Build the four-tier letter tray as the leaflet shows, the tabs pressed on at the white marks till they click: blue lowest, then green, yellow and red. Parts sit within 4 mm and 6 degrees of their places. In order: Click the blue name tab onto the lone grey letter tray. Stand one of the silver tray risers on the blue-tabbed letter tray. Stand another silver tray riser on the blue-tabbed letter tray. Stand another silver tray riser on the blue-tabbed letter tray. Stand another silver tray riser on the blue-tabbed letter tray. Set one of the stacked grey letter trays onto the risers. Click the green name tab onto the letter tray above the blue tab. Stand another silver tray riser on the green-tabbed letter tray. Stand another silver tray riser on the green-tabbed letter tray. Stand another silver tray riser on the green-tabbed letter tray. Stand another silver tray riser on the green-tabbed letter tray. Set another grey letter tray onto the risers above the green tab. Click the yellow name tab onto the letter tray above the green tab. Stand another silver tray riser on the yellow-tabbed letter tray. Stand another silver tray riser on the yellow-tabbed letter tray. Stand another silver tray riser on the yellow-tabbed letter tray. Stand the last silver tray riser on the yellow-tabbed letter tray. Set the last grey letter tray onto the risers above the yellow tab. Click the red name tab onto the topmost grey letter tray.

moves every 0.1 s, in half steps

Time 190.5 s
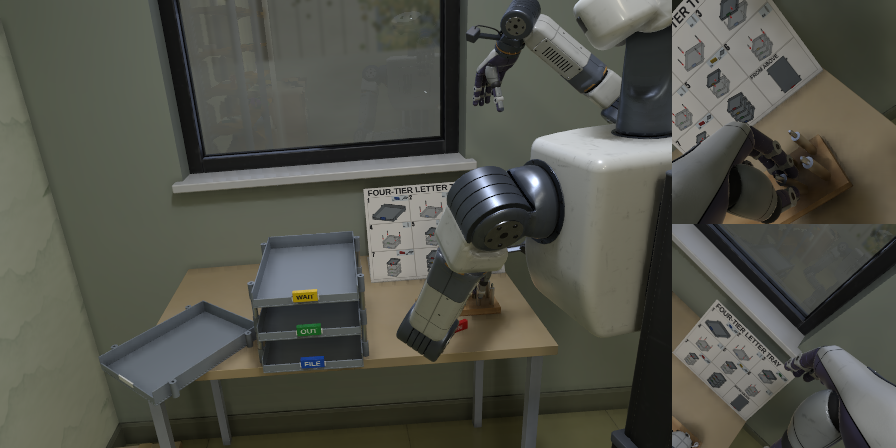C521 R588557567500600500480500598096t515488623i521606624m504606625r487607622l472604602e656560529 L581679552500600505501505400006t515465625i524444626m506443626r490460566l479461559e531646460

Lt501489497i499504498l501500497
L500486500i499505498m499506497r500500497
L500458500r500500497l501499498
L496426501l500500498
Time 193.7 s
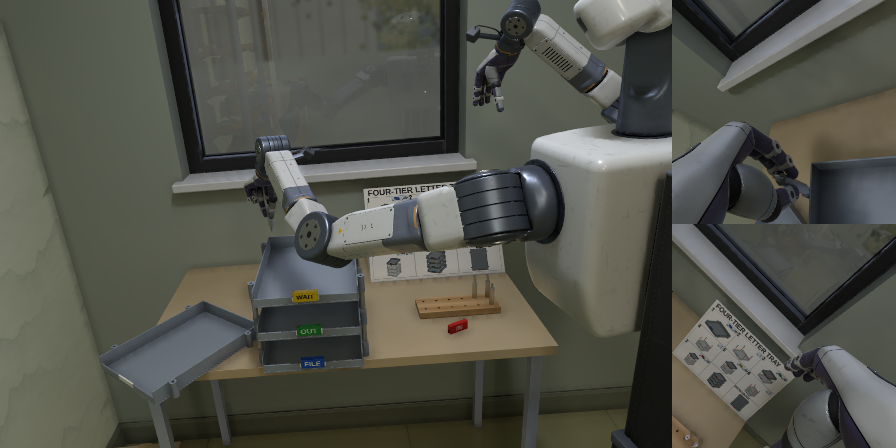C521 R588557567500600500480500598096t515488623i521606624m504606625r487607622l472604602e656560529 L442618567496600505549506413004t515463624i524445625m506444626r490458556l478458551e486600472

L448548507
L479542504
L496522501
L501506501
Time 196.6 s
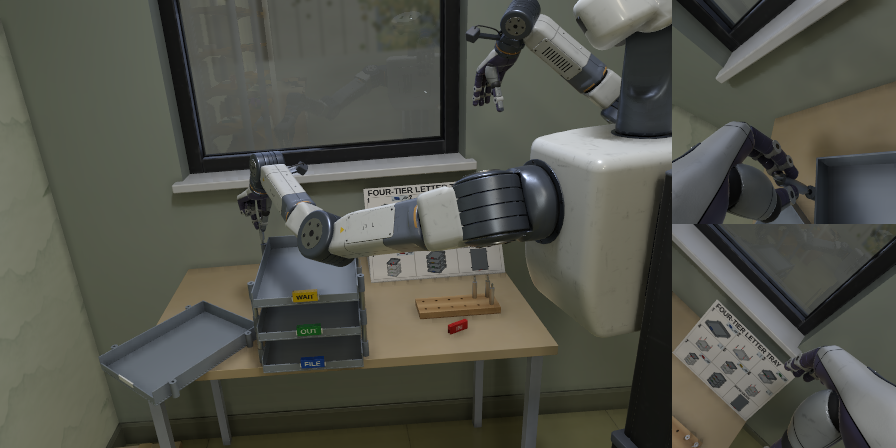C521 R588557568500600500480500598096t515488623i521606624m504606625r487607622l472604602e656560529 L438626569493600504550507413004t515463624i524445625m506444625r490458556l478458551e487600474

L497498497503502494500
L499502499
L500508500501500499500
hold
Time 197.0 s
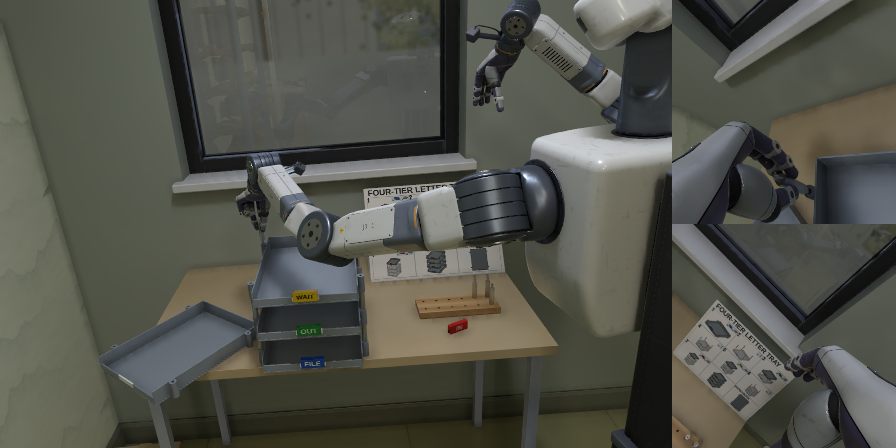C521 R588557567500600500480500598096t515488623i521606624m504606625r487607622l472604602e656560529 L437627568496600506549507413003t515463624i524445625m506444625r490458556l478458551e487600473

L500504500
L500502500
L500504500
L500506500
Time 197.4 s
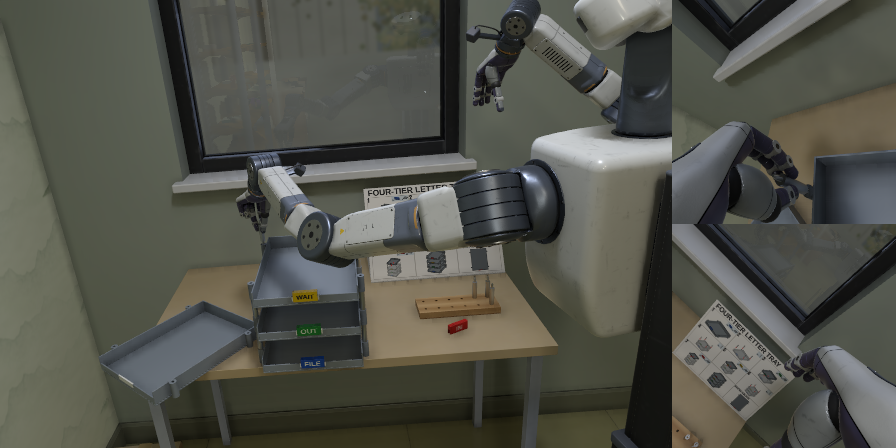C521 R588557567500600500480500598096t515488623i521606624m504606625r487607622l472604602e656560529 L438627569496600506549507413004t515463624i524445625m506444625r490458556l478458551e487600473

L500510500
L500512500
L500512500
L500512500
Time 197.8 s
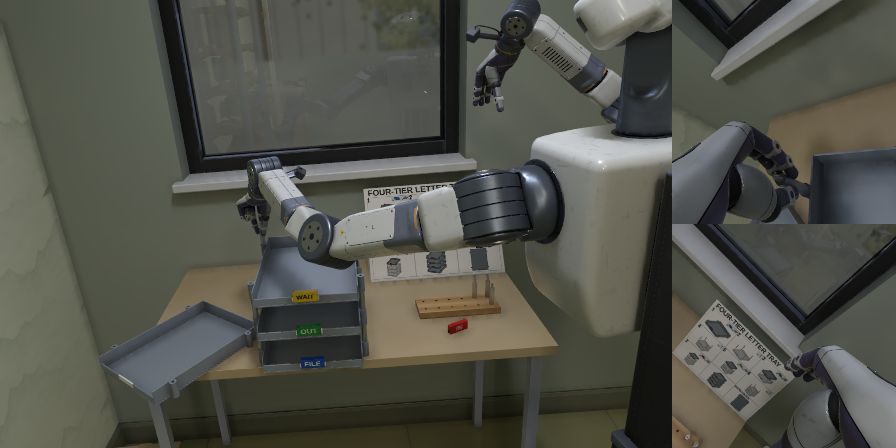C521 R588557567500600500480500598096t515488623i521606624m504606625r487607622l472604602e656560529 L438629569496600506549507413004t515463624i524445625m506444625r490458556l478458551e487601473

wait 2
Lt500492498i499503499m500505498
Lt500498500i500501500m500501500
Lt500502500i500498500m500498500
Lt500504500i500496500m500496500
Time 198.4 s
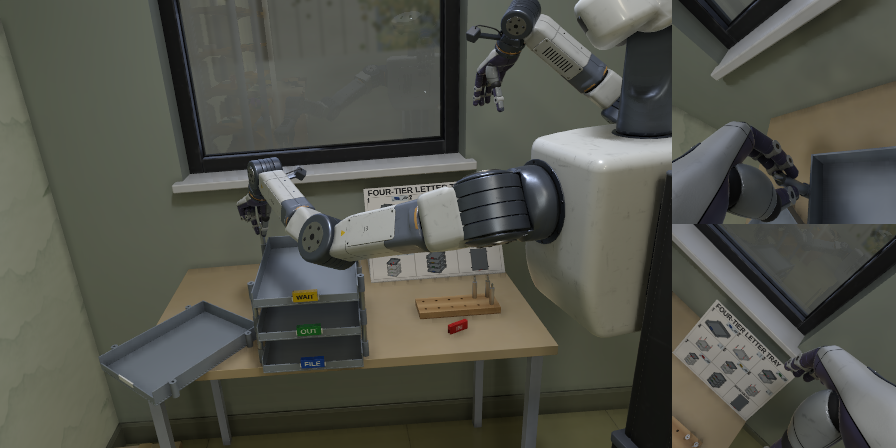C521 R589557567500600500480500598096t515488623i521606624m504606625r487607622l472604602e656560529 L438630569496600506549507413006t515464625i524444625m505443625r490458556l478458551e487601473

Lt500506500i500493500m500493500r500500501l500500501
L500496500t500508500i500490500m500491500r500500503l501502503
L503472500t500505500i500493500m501494500r500501504l500501503
L513446496i500497500r500502507l501502505
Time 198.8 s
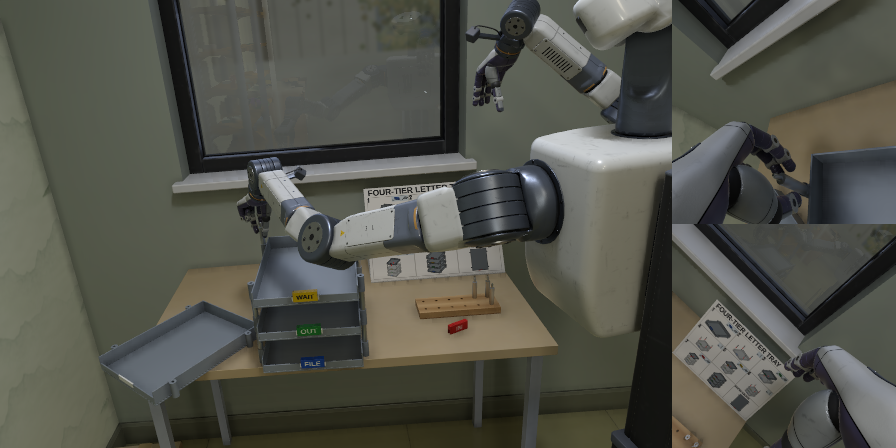C521 R588557568500600500480500598096t515488623i521606624m504606625r487607622l472604602e656560529 L438630569496600506549507413021t514471625i524436625m506435625r490458558l478459553e487601473

L542434486500502500500r500500504l500501503
L572442476r500500503
L598468470r500500502l500500502
L608494469499502499500
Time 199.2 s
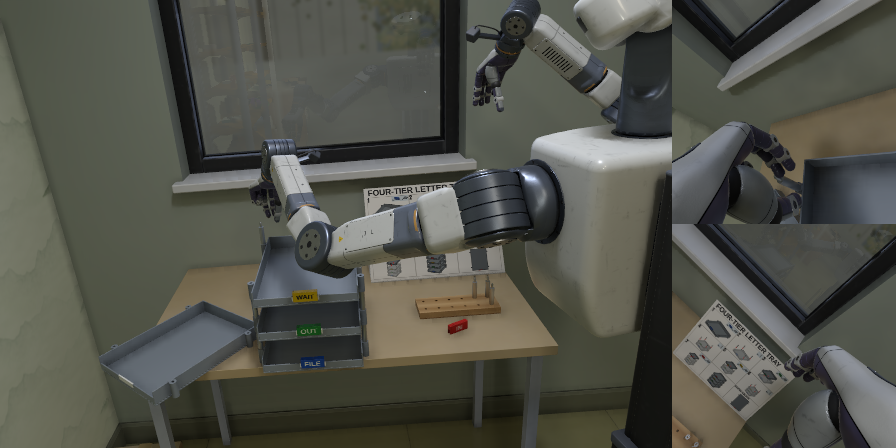C521 R588557567500600500480500598096t515488623i521606624m504606625r487607622l472604602e656560529 L450617565495600506549508413023t514472624i524434625m506434625r490459564l478461557e486605469

L615516470500504497500r500500502
L613526472500504497500r500500502l501500501
L613532475497504497500r500501501l501500501
L612534476497504497500
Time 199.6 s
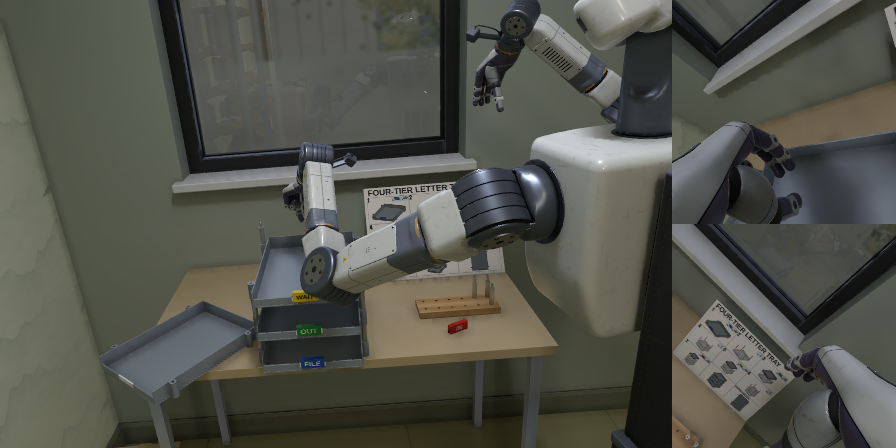C521 R588557567500600500480500598096t515488623i521606624m504606625r487607622l472604602e656560529 L470621560496600506547508412023t514472624i524434625m506434625r490459566l479461559e488616462

L616538478
L612540479499504499500
L613540483
L609538485499504499500
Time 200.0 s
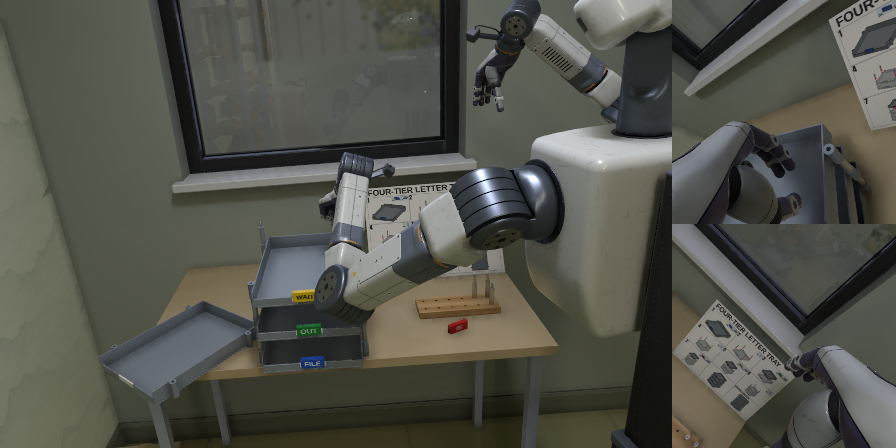C521 R588557567500600500480500598096t515488623i521606624m504606625r487607622l472604602e656560529 L495629555496600506545507411023t514472624i524434625m506434625r490460566l479461559e494625460

L612540487499504499500e535532501
L612540490499504499500e537530506
L612542493499504499500
L612540496
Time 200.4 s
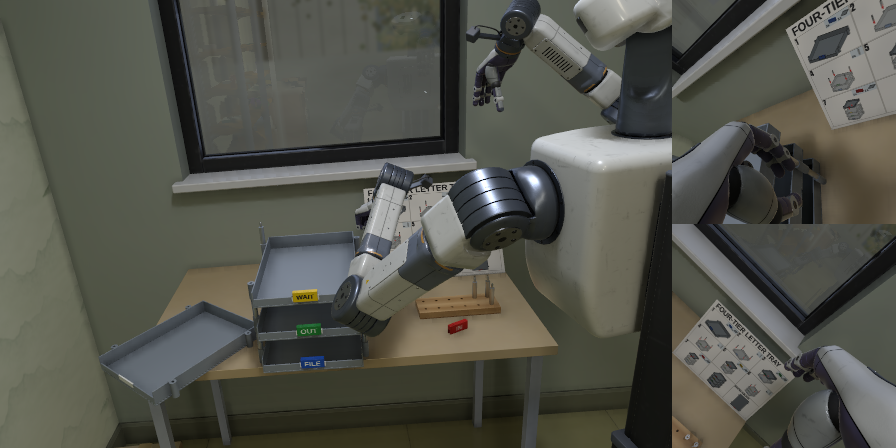C521 R588557567500600500480500598096t515488623i521606624m504606625r487607622l472604602e656560529 L518637553497600505542506410023t514472624i524434625m506434625r490460566l479461559e502631461

L610540500499504499500
L612542502
L609542504500504500500
L607544509500504500500
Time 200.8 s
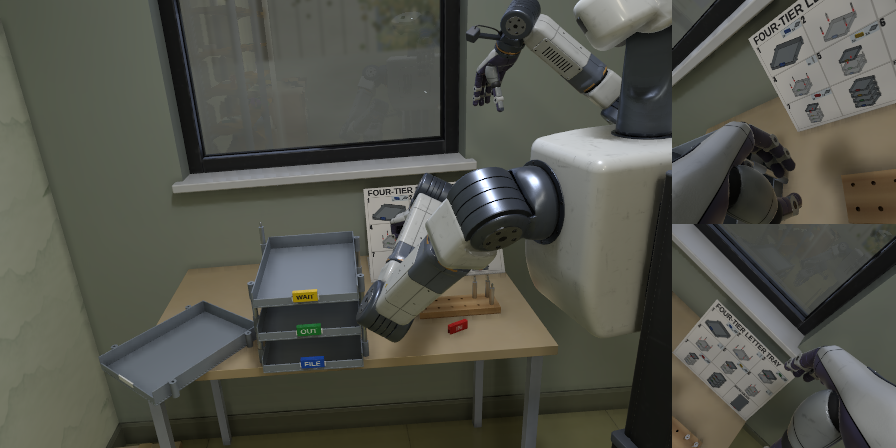C521 R588557567500600500480500598096t515488623i521606624m504606625r487607622l472604602e656560529 L538644553498600505541505409023t514472624i524434625m506434625r490460566l479461559e514637464

L609544513500504500500
L610544517499504499500e551500528
L607544520499504499500e542490534
L603546524500504500500e549492533
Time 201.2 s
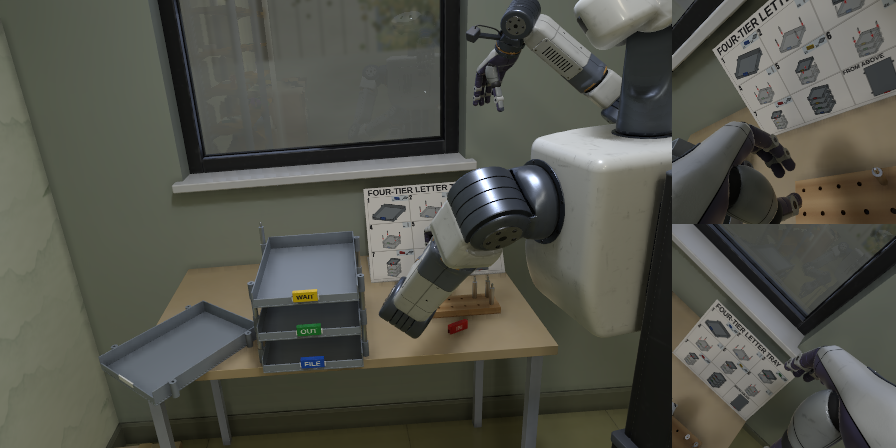C521 R588557567500600500480500598096t515488623i521606624m504606625r487607622l472604602e656560529 L562654556498600504538505408023t514472624i524434625m506434625r490460566l479461559e525638470

L600554527500504500500
L592556527501504499500
L562556520
L533550510500502500500
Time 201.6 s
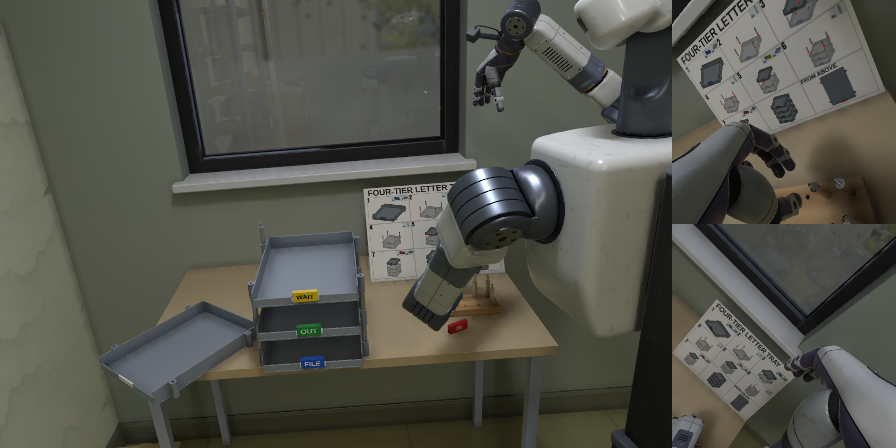C521 R589557568500600500480500598096t515488623i521606624m504606625r487607622l472604602e656560529 L580665562498600505536505407023t514472624i524434625m507434625r490460566l479461559e537638474

L510532504
hold
hold
L500500500
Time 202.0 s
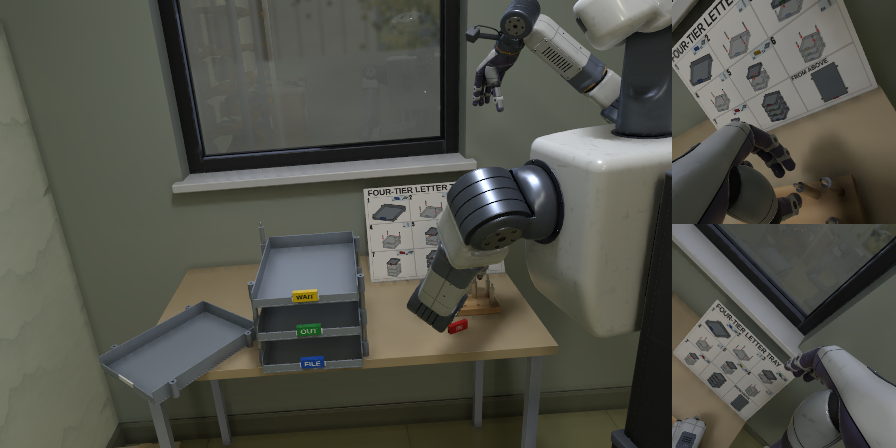C521 R588557567500600500480500598096t515488623i521606624m504606625r487607622l472604602e656560529 L581669562498600504535505407023t514472624i524434625m507434625r490460566l479461559e539638473

hold
L500512500
L500532500
L501546501501500499500t501494500i500504500m500505500
